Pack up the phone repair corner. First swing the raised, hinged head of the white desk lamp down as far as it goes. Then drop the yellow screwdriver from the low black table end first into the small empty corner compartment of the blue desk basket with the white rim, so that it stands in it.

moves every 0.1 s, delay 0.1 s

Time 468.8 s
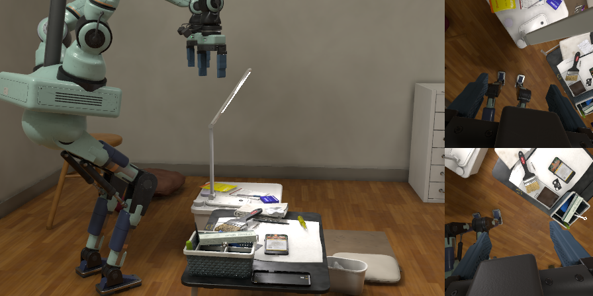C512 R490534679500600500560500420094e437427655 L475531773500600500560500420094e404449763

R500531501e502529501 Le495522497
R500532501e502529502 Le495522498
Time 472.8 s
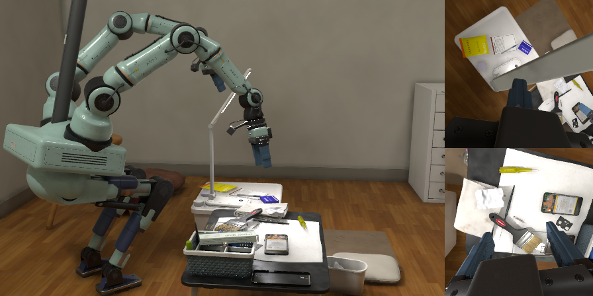C512 R533610680519598489520485403084e469502674 L499555772538591516558490419000e402490760

R553542502500521485500 L531524492
R548541502500521485500 L533528492
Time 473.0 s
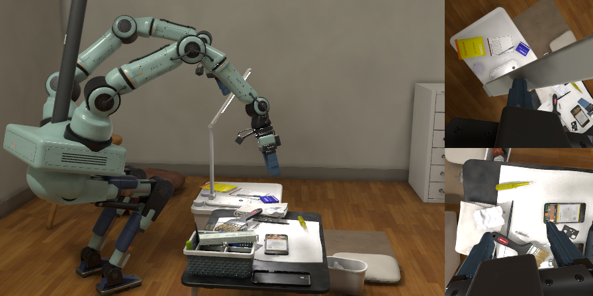C512 R542617680524596485507483402084e473511678 L503558770539591516558490419000e407494758

R544540502501521484500 L534534491
R539538502502520484500 L533539491
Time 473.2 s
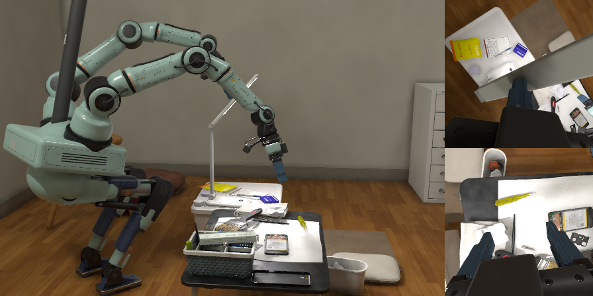C512 R550623680529594482495483402084e476520682 L508562769539591516558489419000e411499757

R535537502502520484500 L530543492
R530536501503520483500 L526546493
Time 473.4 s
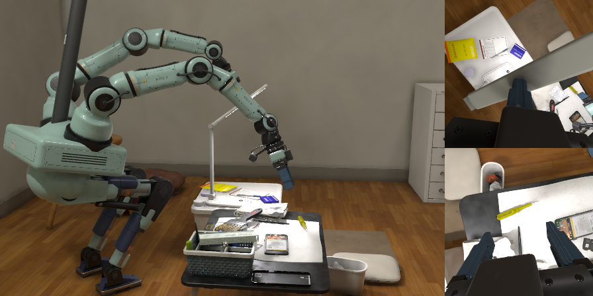C512 R558631680536591478480485403084e478529686 L515569767539591516558490419000e417506755

R525535501503520483500 L521549494
R520534501504519483500 L516550495
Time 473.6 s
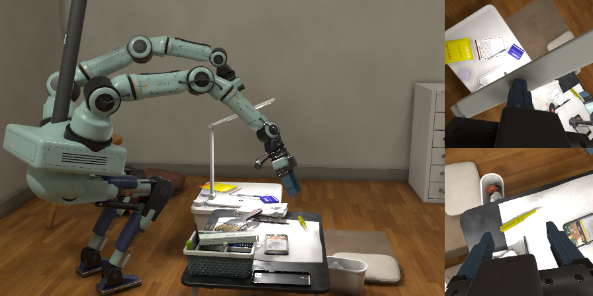C512 R561635680540589476471487405084e479538689 L518574767539591516558490419000e421513753

R516532501505518483500 L511549497
R511527500505516485500 L506542498
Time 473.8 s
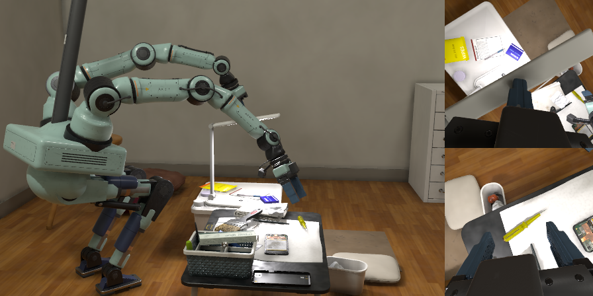C512 R565642680546584472457493410084e479546692 L521584765539591516558490419000e424519752

R507521500504512487500 L503532499
R503513501 L501519500
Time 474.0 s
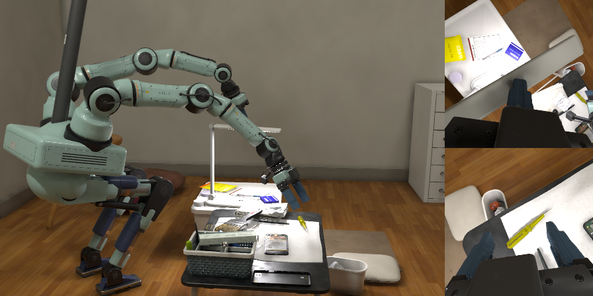C512 R567646680550581470449499414084e478553694 L522590765539591516558489419000e426524751

R501507501501504495500
L500504500
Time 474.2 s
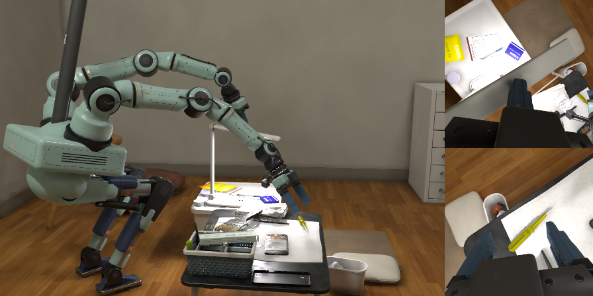C512 R568648680553579469446503416084e477557695 L522594765539591516558489419000e426526751

hold
R500500500500500500500
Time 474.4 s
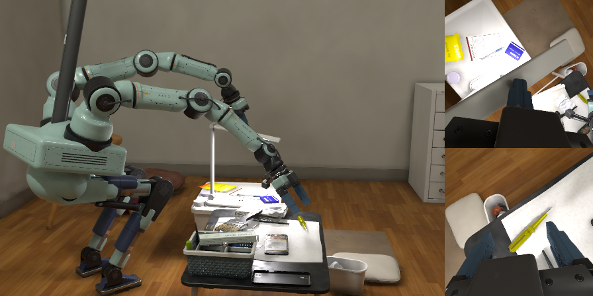C512 R568649680553579469445504416084e476558696 L522594765539591516558489419000e426526751

hold
R500500500
hold
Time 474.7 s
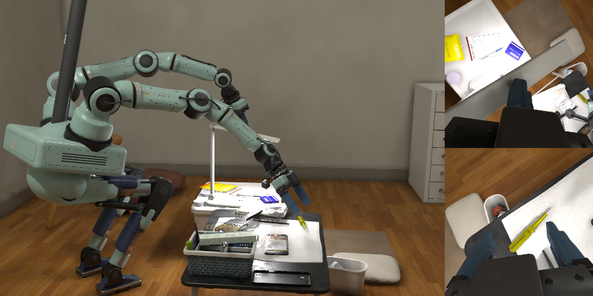C512 R568649680553579469445504416084e476558696 L522594765539591516558489419000e426526751

L500502500
L500505500
L500507500
L500507500
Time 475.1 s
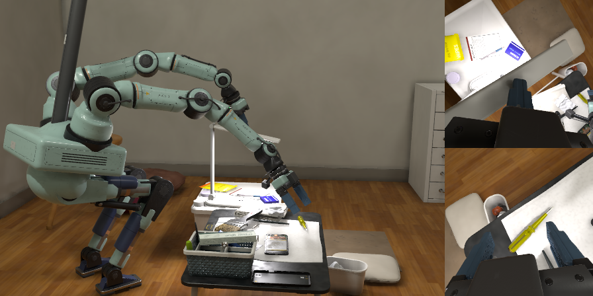C512 R568649680553579469445504416084e476558696 L522594765539591516558489419000e426526751

L499507500
L499507500
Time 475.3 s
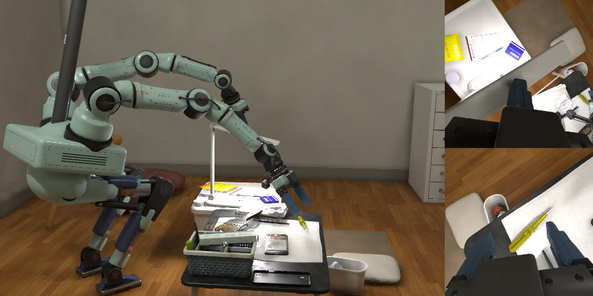C512 R568649680553579469445504416084e476558696 L522595765539591516558489419000e426527751

L499507500
L499507500
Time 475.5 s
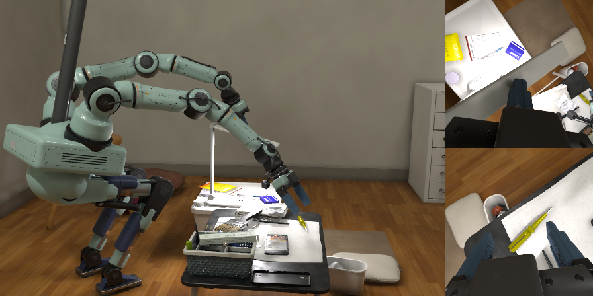C512 R568649680553579469445504416084e476558696 L522597765539591516558489419000e426527752

L499507500
L499508501
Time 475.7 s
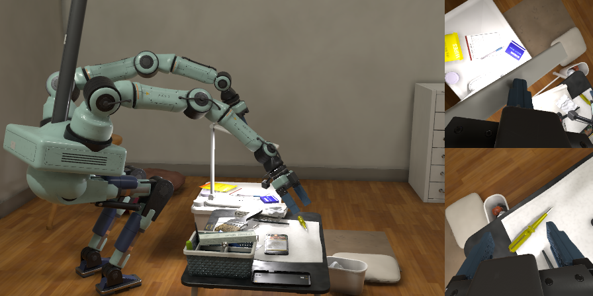C512 R568649680553579469445504416084e476558696 L522597765539591516558489419000e426527752

L500500500500500500500
hold
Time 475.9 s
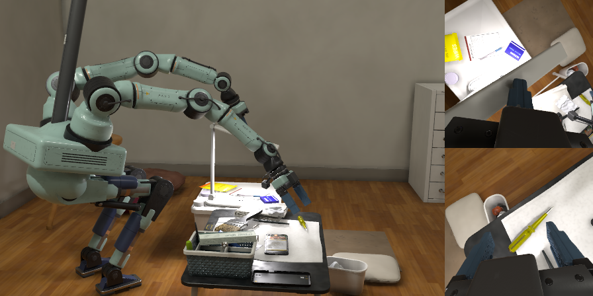C512 R568649680553579469445504416084e476558696 L522598765540590516558489419000e426527752

hold
hold
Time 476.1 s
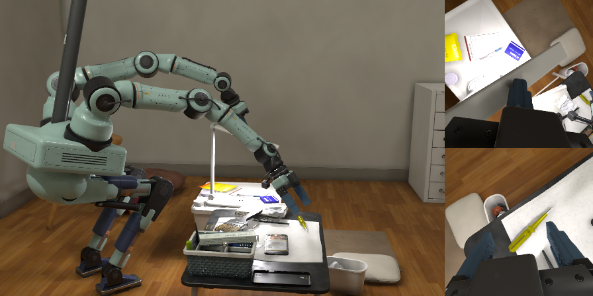C512 R568649680553579469445504416084e476558696 L522597765540590516558489419000e426527752

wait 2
R500509501501502499493 L499492501
R500519502502504499500 L499482501499500501500
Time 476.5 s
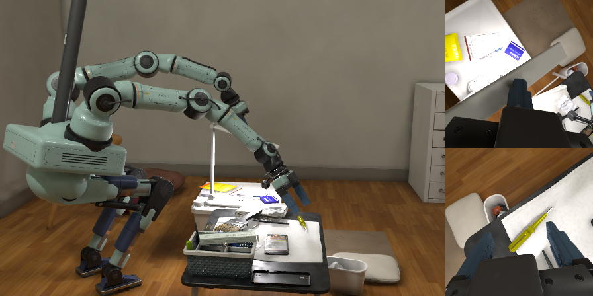C512 R568649680553579469445504416084e476558696 L522597765540590516558489419000e426527752

R500527502502505498500 L498467500
R500527503502505498500 L496455499500500500540
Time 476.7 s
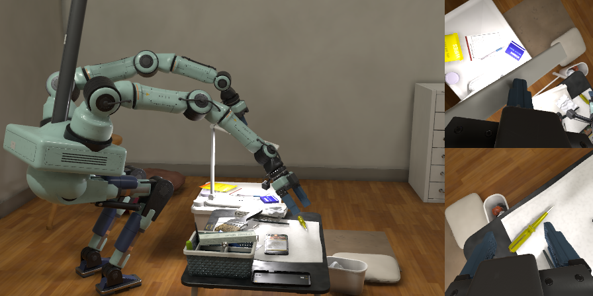C512 R568651680553579468444504417077e476560696 L522596765539591516558489419000e426526752

R500523502 L485451497500500500540
R500517501 L472452495500500500540
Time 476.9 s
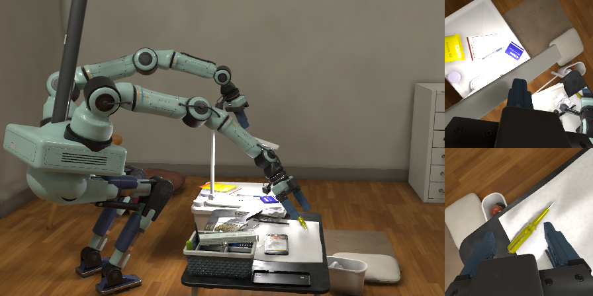C512 R568655681553578468442506419077e475566694 L522590765539591516558489419000e425523752

R500511500501501500500 L457458493500500500540
R500505500501500500460 L447465491500500500540
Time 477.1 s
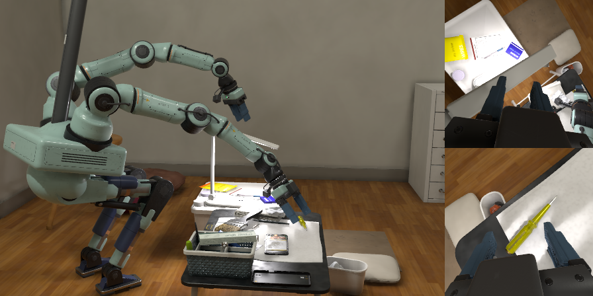C512 R568658681553578467441507420077e475571692 L519582765539591516558489419040e422515753

R500502501501500500460 L440471490500500501524
R500500500500500500460 L439475490
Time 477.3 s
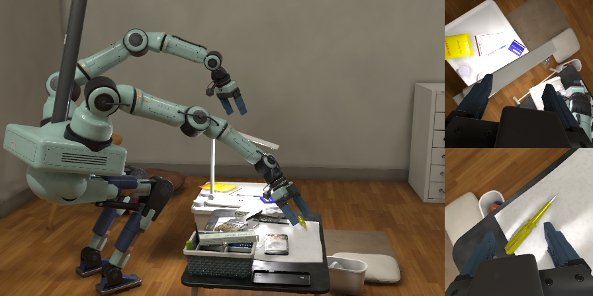C512 R568660681553579467440507420068e474573691 L511576764540590516558489419080e416504754

R500500501500500500462 L446479491
L456484492
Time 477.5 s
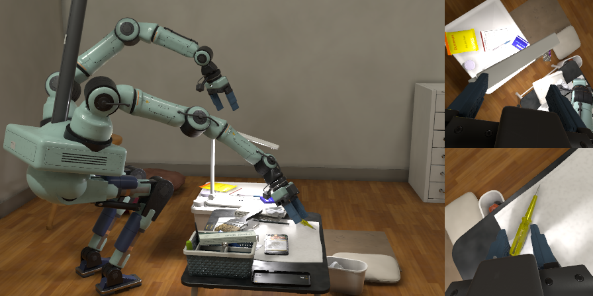C512 R568660681553579468440507420028e474573691 L502571762540590516558489419094e408494755

L472490495
R500500500
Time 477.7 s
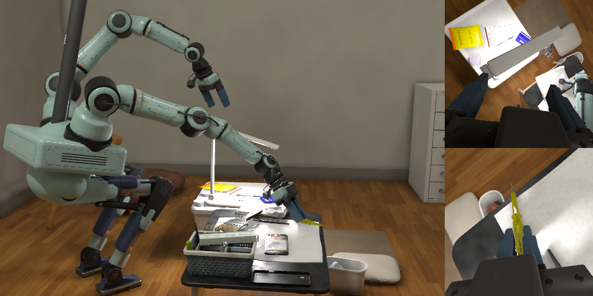C512 R568660681553579468440507420015e474573691 L494568761539591516558489419094e401488755

hold
L498500500
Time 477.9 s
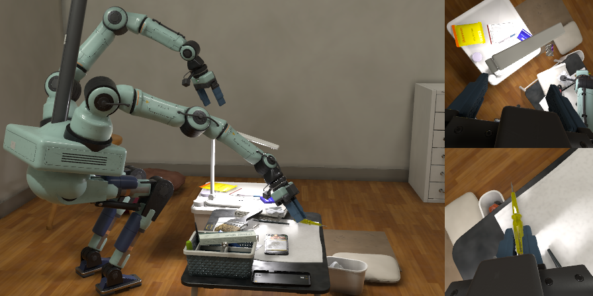C512 R568660681553579468440507420015e474573691 L491567760539591516558489419094e399486756

hold
hold
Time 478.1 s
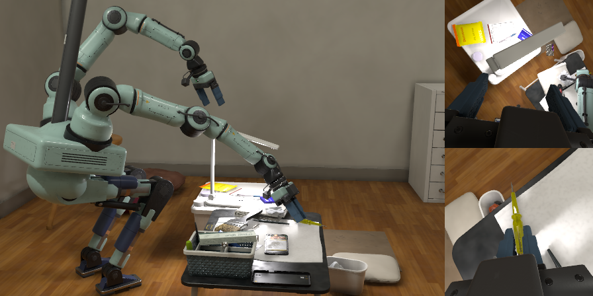C512 R568660681553579468440507420015e474573691 L490567760539591516558489419094e398485756

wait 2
R500493500
R499485499499500500500
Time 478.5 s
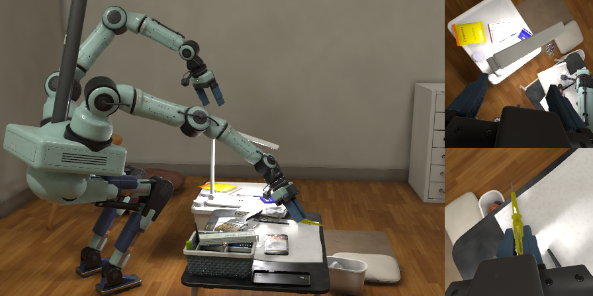C512 R568660681553579468440507420015e474573691 L490567760539591516558489419094e398485756

R498473497496497503500
R496465495491494506500
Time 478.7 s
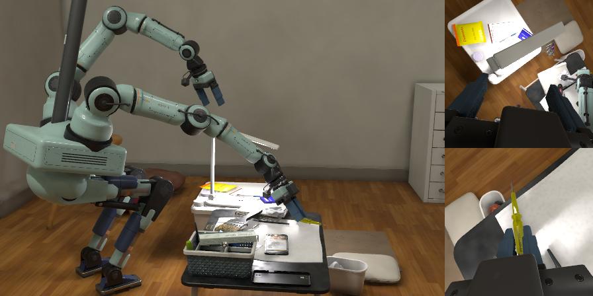C512 R568658681553578468440507420015e475570692 L490567760539591516558489419094e398485756

R494462492487491509500
R492462491484489512500
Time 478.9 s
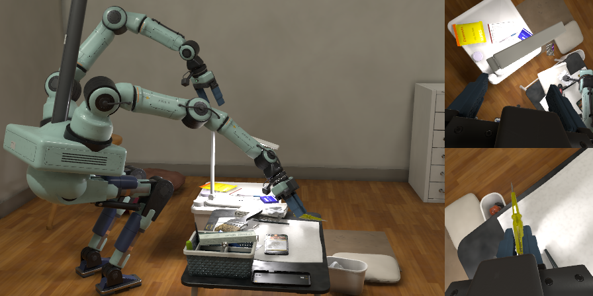C512 R567653680552579466442503418015e476564695 L490567760539591516558489419094e398485756

R490464488483488513500
R489466487483487514500
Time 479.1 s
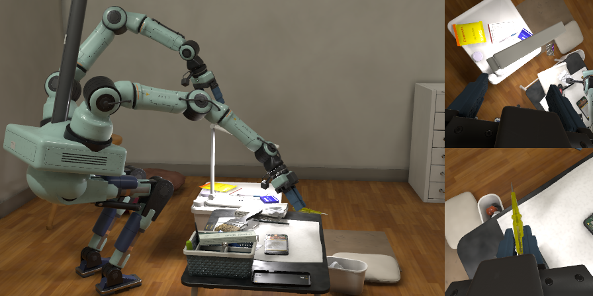C512 R566647679550579463447494415015e476558697 L490567760539591516558489419094e398485756

R487467485483487515500
R486469483483487515500
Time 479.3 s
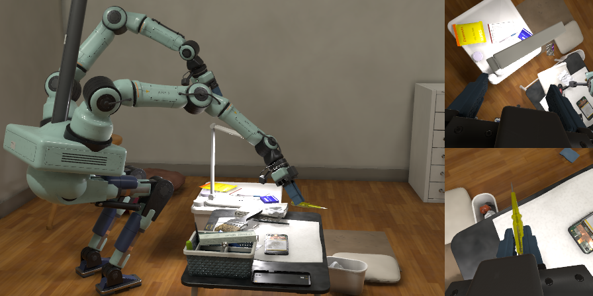C512 R565643678547579460452485414015e476552698 L490567760539591516558489419094e398485756

R485470482483487516500
R484471480484487516500
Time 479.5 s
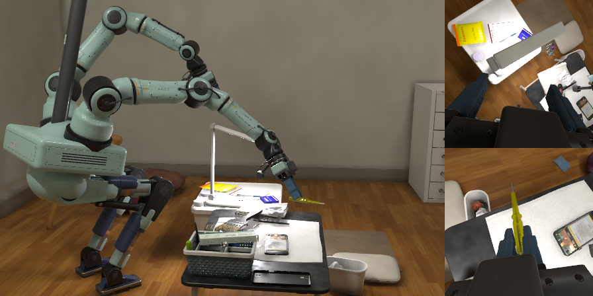C512 R563638675544578456460473412015e476547698 L490567760539591516558489419094e398485756

R482473478484487516500
R481474477485487517500
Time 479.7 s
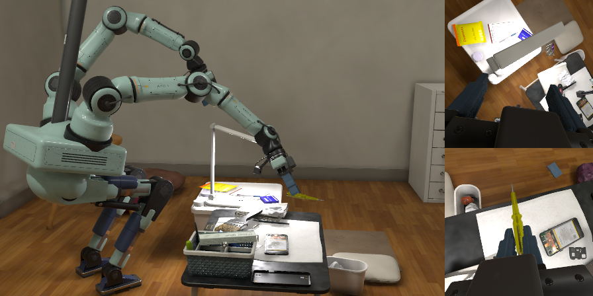C512 R560632672540578451472460413015e476543698 L490567760539591516558489419094e398485756

R480476476485488517500
R481477476486488518500
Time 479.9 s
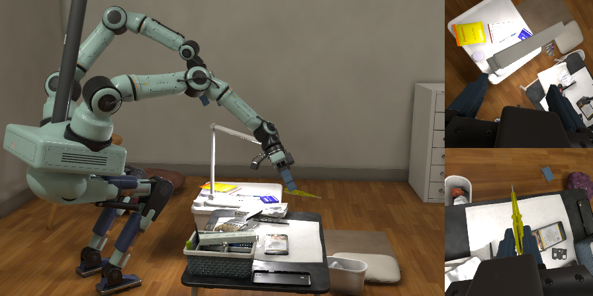C512 R557628668537577448482451415015e476538698 L490567760539591516558489419094e398485756

R480478475486488518500
R480479473486488519500
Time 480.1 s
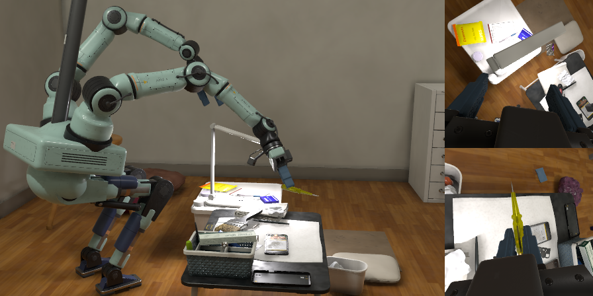C512 R554625665533576444492443418015e475534698 L490567760539591516558489419094e398485756

R478481473487488519500
R478482472487488519500
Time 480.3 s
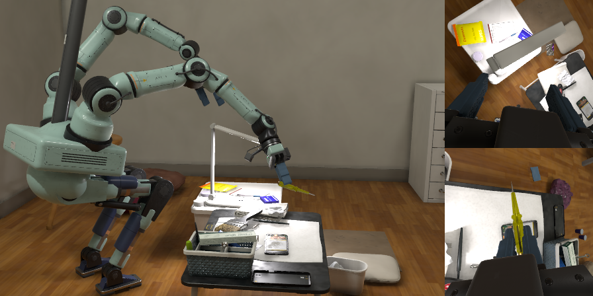C512 R552622662530575442501438421015e475531697 L490567760539591516558489419094e398485756

R478483472488488520500
R478484472488489520500
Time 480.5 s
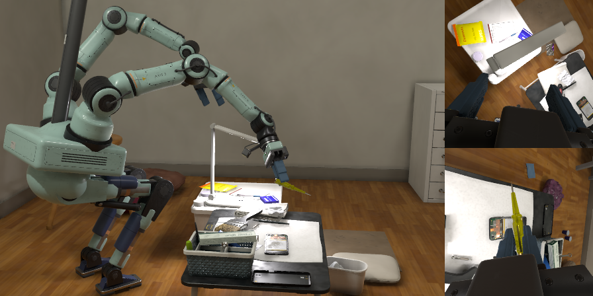C512 R548619657526574438512434426015e475527696 L490567760539591516558489419094e398485756

R477485471489489521500
R477486471489489521500
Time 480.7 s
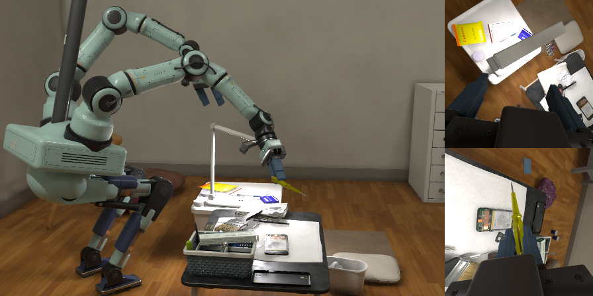C512 R544616652522572434527431433015e474525695 L490567760539591516558489419094e398485756

R477487470490489521500
R477488470490490521500
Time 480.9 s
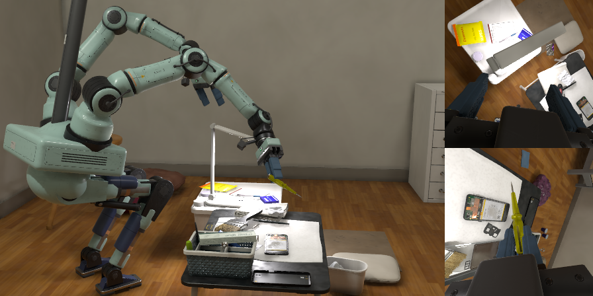C512 R540613648518570431539431439015e474522693 L490567760539591516558489419094e398485756

R477489470490490522500
R478490470491490522500
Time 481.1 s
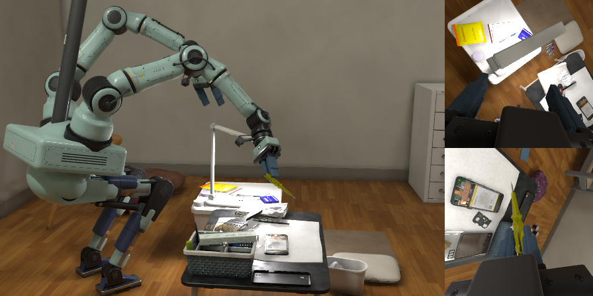C512 R537612643514569429550433445015e474520692 L490567760539591516558489419094e398485756

R478491470492490522500
R477492469492490522500
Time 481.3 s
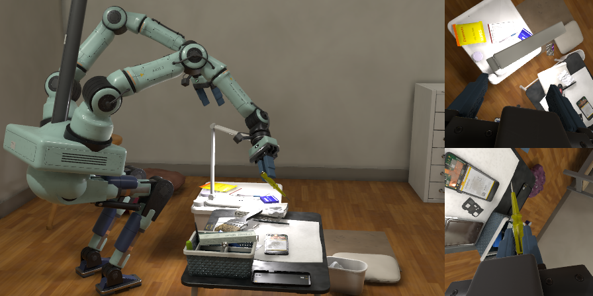C512 R533610638510566426561437452015e474519690 L490567760539591516558489419094e398485756

R477493469492491523500
R477494468492491523500
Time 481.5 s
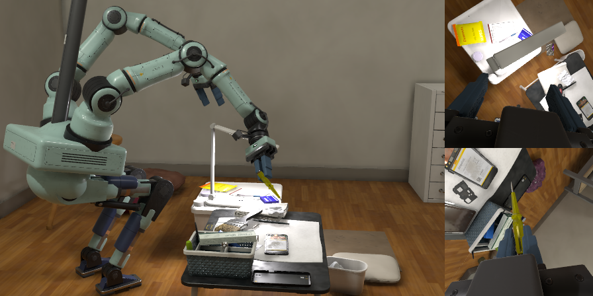C512 R530609634506564424570443458015e474518688 L490567760539591516558489419094e398485756

R478495468493491524500
R478496468494491524500
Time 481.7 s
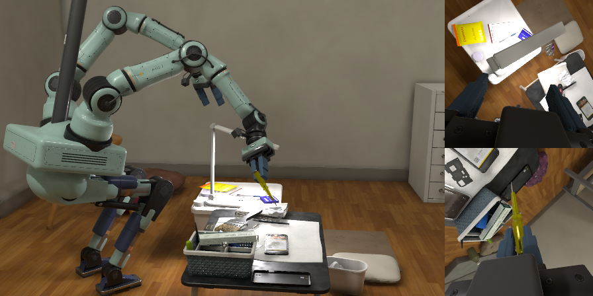C512 R526608629502562421579451464015e474517687 L490567760539591516558489419094e398485756

R478497468495492524500
R479498468495492524500
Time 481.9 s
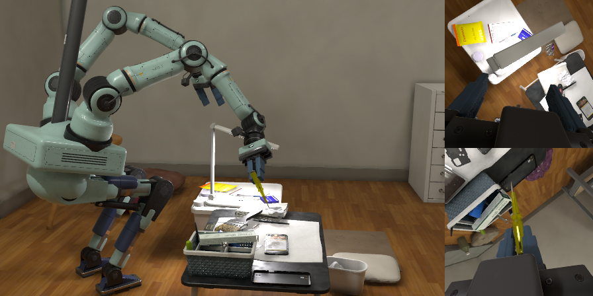C512 R523607624498559419587460469015e475517685 L490567760539591516558489419094e398485756

R479499468496493524500
R480500468496493524500
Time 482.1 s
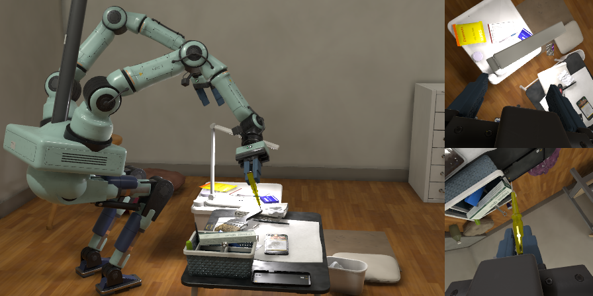C512 R519607619494556418592471474015e475517683 L490567760539591516558489419094e398485756

R483501472497494521500
R487502478497495517500
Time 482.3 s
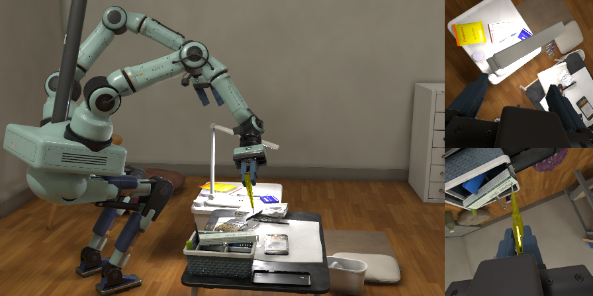C512 R517606615491554417595480477015e476518681 L490567760539591516558489419094e398485756

R492502486
hold
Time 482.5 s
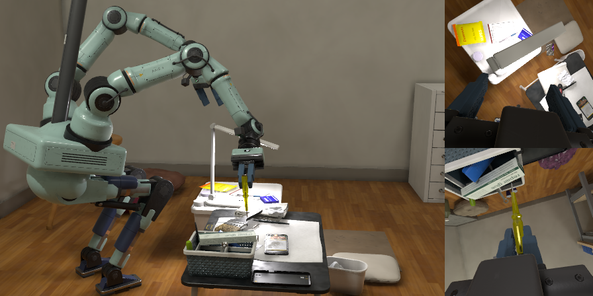C512 R514607610487551415598493481015e477519679 L490567760539591516558489419094e398485756

hold
R500500499500500501500
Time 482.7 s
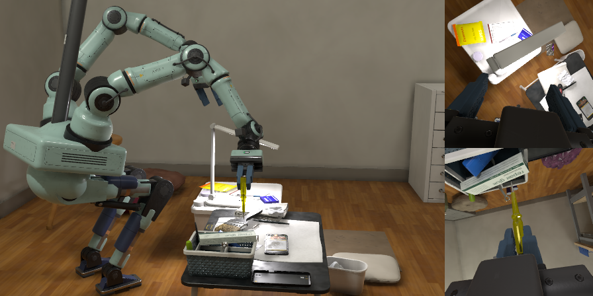C512 R513607608486550415598497483015e477520679 L490567760539591516558489419094e398485756

hold
R500500500
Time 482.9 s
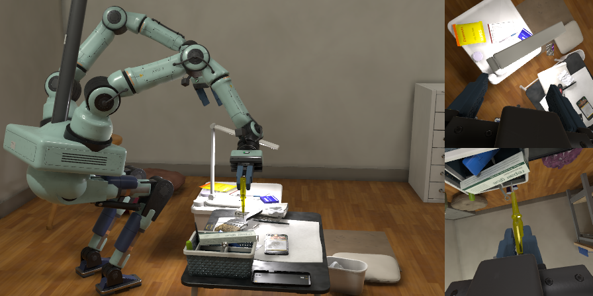C512 R513607608486550414598497483015e477520678 L490567760539591516558489419094e398485756

hold
R499500498
R498501489
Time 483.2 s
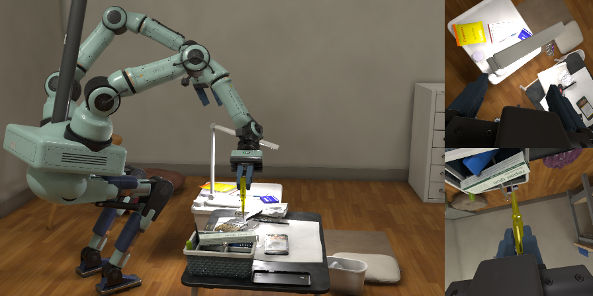C512 R513607608486550415598498483015e477520678 L490567760539591516558489419094e398485756

R497503476500500501500
R495505463500499502500
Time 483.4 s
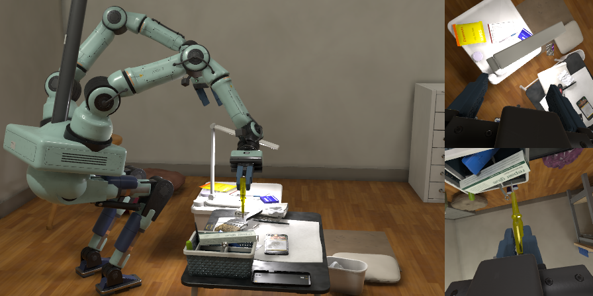C512 R512607607486550415598498483015e477520678 L490567760539591516558489419094e398485756

R494508455
R493515454499499501500
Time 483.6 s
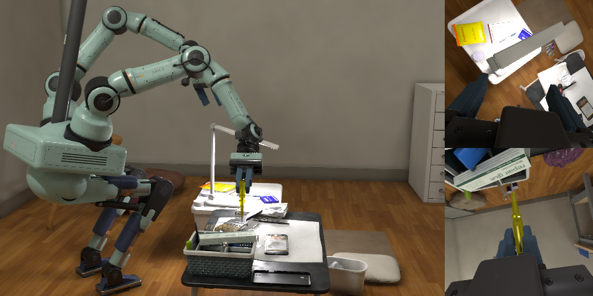C512 R512608601486550414599499483015e478521676 L490567760539591516558489419094e398485756

R494523458499499501500
R496532469
